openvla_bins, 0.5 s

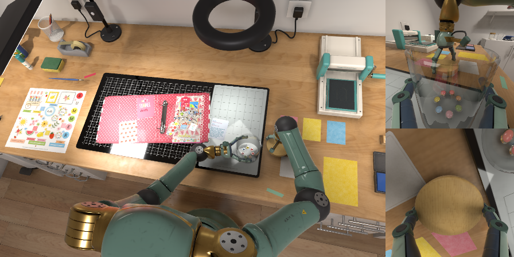R 316 61 1008, 15 39 91, -80 -49 34, 78, tips 0 -45 97, 0 43 97. L 196 72 980, 100 -8 -2, 7 91 -41, 78, tips 0 46 97, 0 -43 97. Camera 1005, -15 -39 -91

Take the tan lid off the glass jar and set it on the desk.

128 128 128 128 128 128 255 128 94 117 128 171 123 128 128 128 128 128 128 255 128 161 118 128 85 123
